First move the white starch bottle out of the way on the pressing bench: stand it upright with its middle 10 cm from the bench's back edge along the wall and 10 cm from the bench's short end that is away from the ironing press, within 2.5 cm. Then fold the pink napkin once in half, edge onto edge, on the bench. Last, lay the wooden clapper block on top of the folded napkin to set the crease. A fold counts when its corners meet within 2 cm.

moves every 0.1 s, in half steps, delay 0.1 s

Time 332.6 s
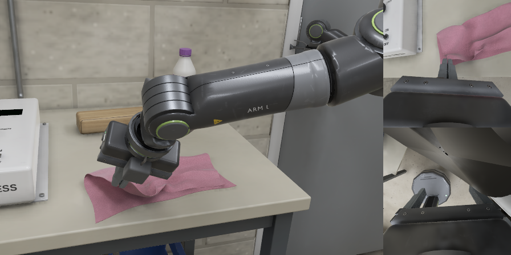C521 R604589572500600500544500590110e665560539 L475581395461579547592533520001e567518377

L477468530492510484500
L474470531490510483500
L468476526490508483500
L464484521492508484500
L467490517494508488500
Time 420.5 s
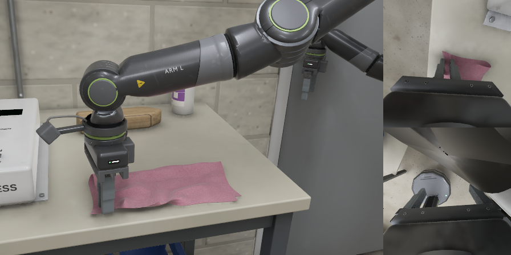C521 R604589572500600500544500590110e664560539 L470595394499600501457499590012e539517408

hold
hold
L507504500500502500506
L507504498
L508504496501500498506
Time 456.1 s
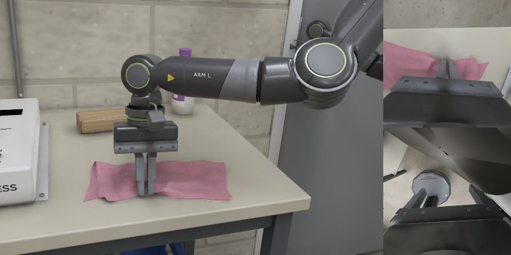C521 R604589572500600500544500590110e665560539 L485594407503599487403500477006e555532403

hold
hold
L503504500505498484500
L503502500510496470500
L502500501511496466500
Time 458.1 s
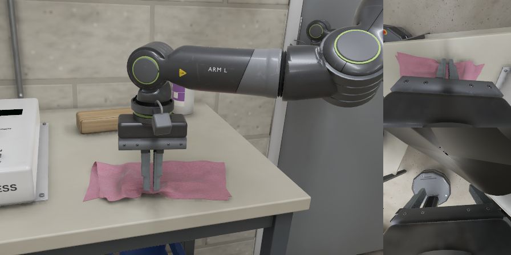C521 R604589572500600500544500590110e665560539 L489587402501600500401501486006e560526389

L504508521499516502540
L504512508500506500540
L503518502500502500535
L503526500500500500500
L503528500
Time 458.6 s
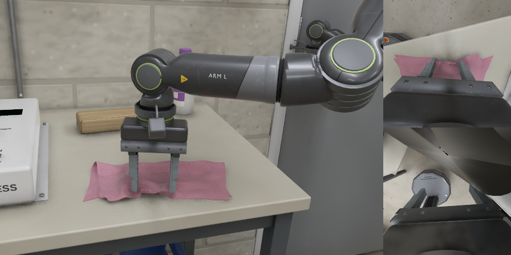C521 R604589572500600500544500590110e665560539 L489592406500600500400500497063e561529392

L503524500
L503512500
L504510501500500500507
hold
L506510499500498500509
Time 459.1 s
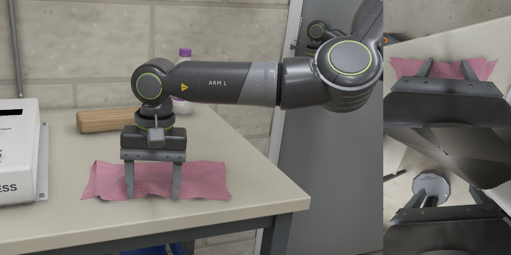C521 R604589572500600500544500590110e664560539 L489595406500600500400500497070e560530394

L504510498500496500500
L502510497498494499508
L501510496498494499500
L500510497500494500509
L499510494500494500500
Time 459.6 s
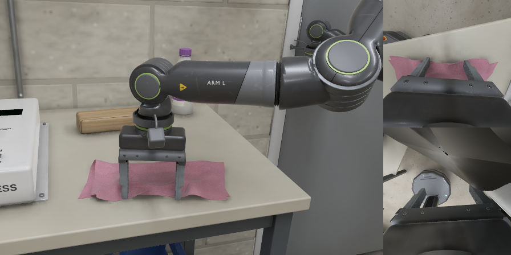C521 R604589572500600500544500590110e664560539 L488595405500600500400500494090e560530395

L501510496500494500509
L499510494498494499500
L501510496498494499508
L501510496500494500500
L499510494
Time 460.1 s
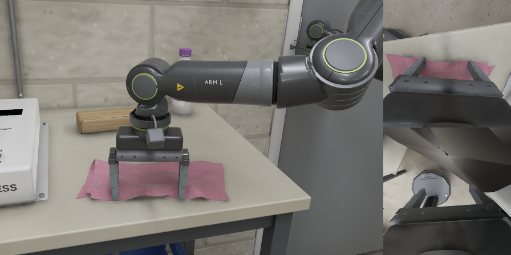C521 R604589572500600500544500590110e664560539 L487595405500600500401500489108e559530395

L499510494500496500500
L499510494498496499500
hold
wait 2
L504504498
L504500498
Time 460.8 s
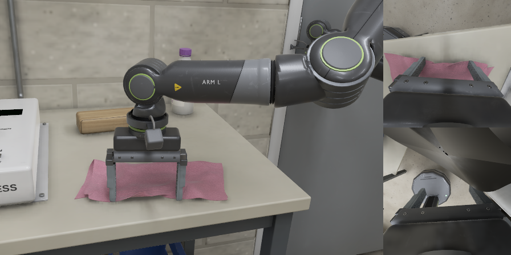C521 R604589572500600500544500590110e664560539 L486595404500600500401500487108e558529396

L504496498
L504494498
L503490500
L504484501
L504478501
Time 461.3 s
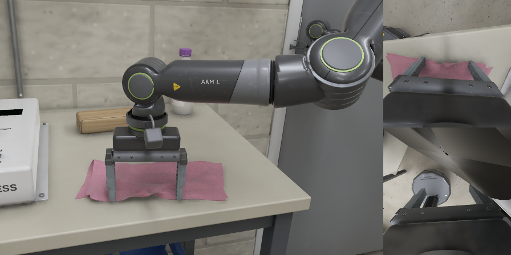C521 R604589572500600500544500590110e664560539 L486594404500600500401500486109e558529395

L500474497500500500460
L473470479500504500460
L452468464500508500460
L464476475500508500500
L490490493500504500466
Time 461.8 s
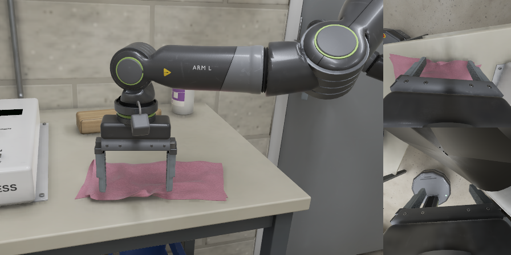C521 R604589572500600500544500590110e665560539 L480587399501600500401501489096e553524395

hold
hold
hold
hold
hold
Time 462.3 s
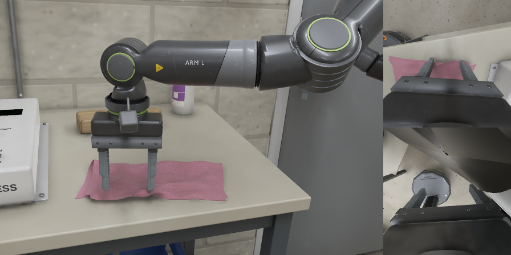C521 R604589572500600500544500590110e665560539 L479586398501600500400501491062e551523395

hold
hold
L523500513493506502500
L542506524488512503500
L543510525482508501500
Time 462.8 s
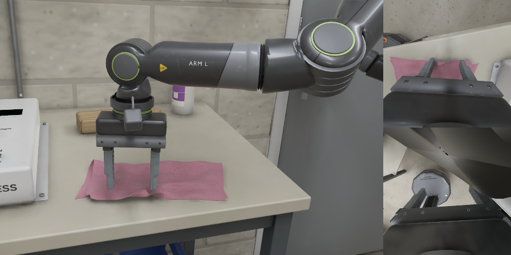C521 R604589572500600500544500590110e665560539 L482587400500600497400500494062e553524395

L534514521480502500500
L519524512
L508532503496500499500
L502530501
L502526501
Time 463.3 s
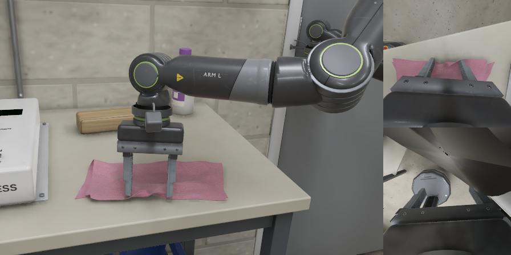C521 R604589572500600500544500590110e664560539 L487593404500599486400499496062e559531397

L504514501
L504512501502500501508
hold
hold
L504512501
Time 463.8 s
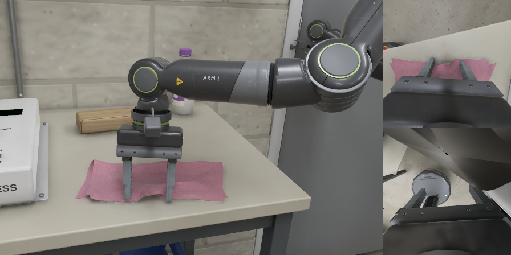C521 R604589572500600500544500590110e664560539 L487594404500599486400499497069e559532399

L507512500500500500507
hold
L507512500500500500508
L510512500
L510512500500500500508
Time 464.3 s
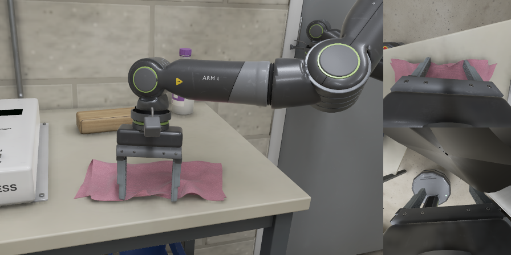C521 R604589572500600500544500590110e664560539 L487594404500599486400500497082e558532399

L511512498
L511512498500500500508
L513512500
L513512500500498500508
hold
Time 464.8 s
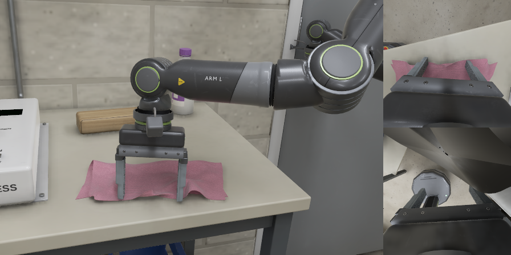C521 R604589572500600500544500590110e664560539 L488594404500599486400500497100e559532398

L510512500502500501508
L511512498
L511512498
hold
L510512500
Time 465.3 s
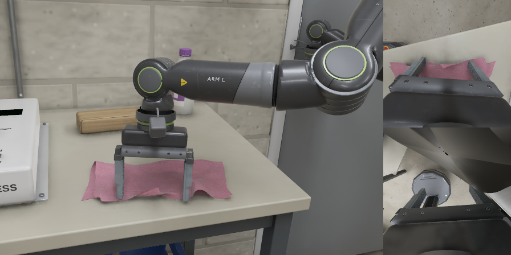C521 R604589572500600500544500590110e664560539 L489594404500599486400500497107e560532397

hold
L508512499
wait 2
L507504498
L507498498
L506494499
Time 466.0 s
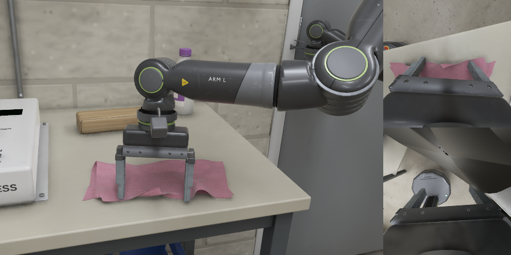C521 R604589572500600500544500590110e664560539 L490594404500599487400500497108e561532397

L506486499500500500500
L510468503510500500500
L517456508519504502480
L526460512517518500500
L532472514513530500500
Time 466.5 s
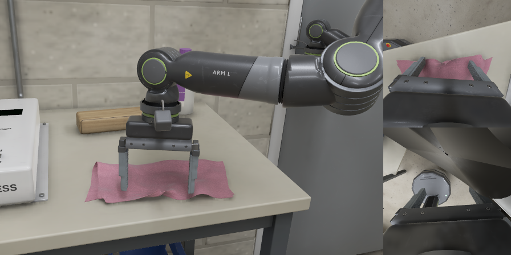C521 R604589572500600500544500590110e665560539 L492589404500600493400499498108e563529390

L531484516507534498500
L528492516501534498500
L528498519500536500500
L530500517500536500500
L528498516500536500500
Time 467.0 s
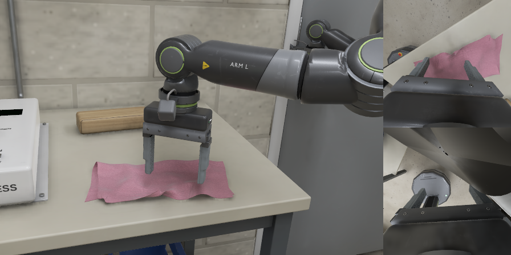C521 R604589572500600500544500590110e664560539 L499585409499600499404500529088e569528385

L528498516500536500500
L528498516500536500500
L528498516500536500500
L528498516500536500500
L528498516500536500500
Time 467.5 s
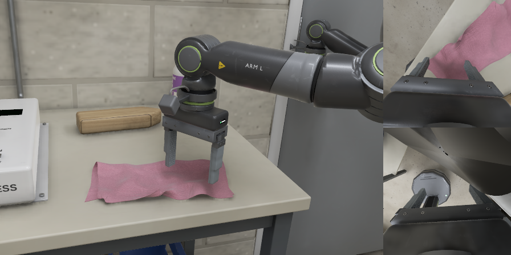C521 R604589572500600500544500590110e664560539 L506585413499600499420500561088e574529383

L530498517500536500500
L530498517500536500500
L528498516500536497500
L528498516500536497500
L527498518500534500500
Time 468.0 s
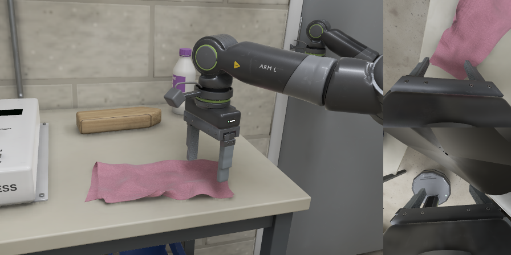C521 R604589572500600500544500590110e664560539 L514585418499600499446500584088e578531383

L528498516500534500500
L528498516500536500500
L528498516500536500500
L526498515500532500500
L520498513500526500500
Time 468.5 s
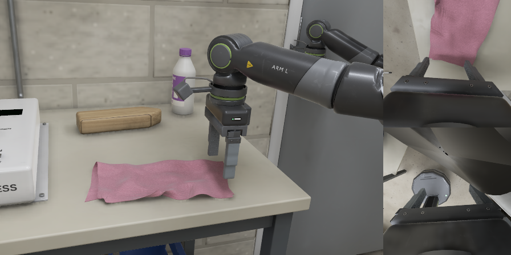C521 R604589572500600500544500590110e664560539 L521585422499600499478500598088e582534383

L512498507500514500500
L506498502
L502498501500500500500
L502498501
L504500501501500498507
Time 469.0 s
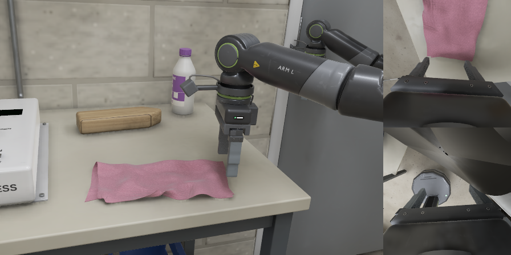C521 R604589572500600500544500590110e664560539 L523585424499600500490500600088e584535383

L518514503504494488500
L526528505504488478500
L516534505502490484500
L506532502
L503524500
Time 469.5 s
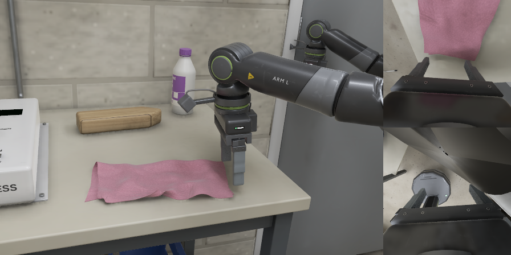C521 R604589572500600500544500590110e664560539 L526590424510599502484499599095e584537386

L503514500
L500510500
L500508500
hold
L503504500500498500500
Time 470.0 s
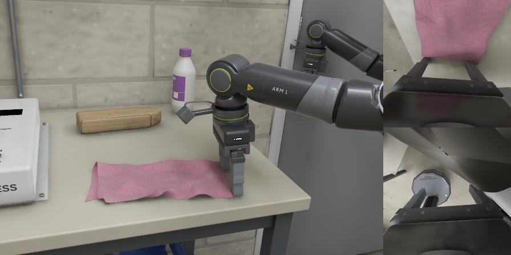C521 R604589572500600500544500590110e664560539 L526594424511599502484499599095e585539389

L506504502500492500500
L510504503500486500500
L515504504500482500500
L515504504501482498500
L515504504501482498500
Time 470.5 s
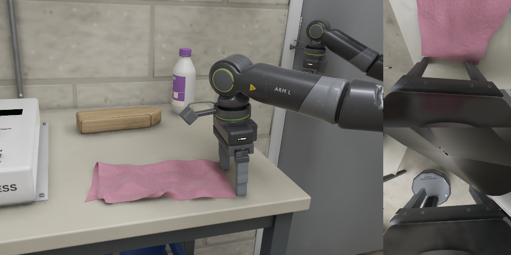C521 R604589572500600500544500590110e664560539 L527594425510599503475499597095e586539388

L515504504500482500500
L516504505500482500500
L516504505501482498500
L515504506501482498500
L514504505501482498500
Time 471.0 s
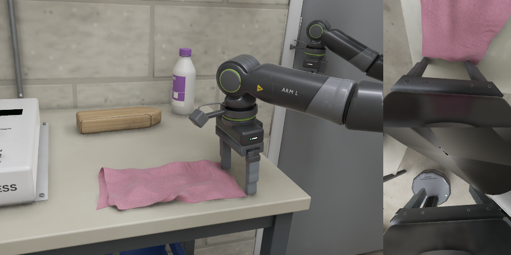C521 R604589572500600500544500590110e664560539 L530594426509599505460499592095e589539387

L514504505501482498500
L515504506500482500500
L514504508500482500500
L514504508501482498500
L512504507501482498500
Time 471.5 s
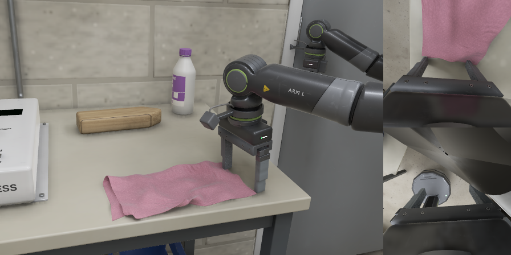C521 R604589572500600500544500590110e664560539 L533594428508599506445499584095e591540387

L512504507500482500500
L512504507500482500500
L512504507501482498500
L509504504501488498500
hold
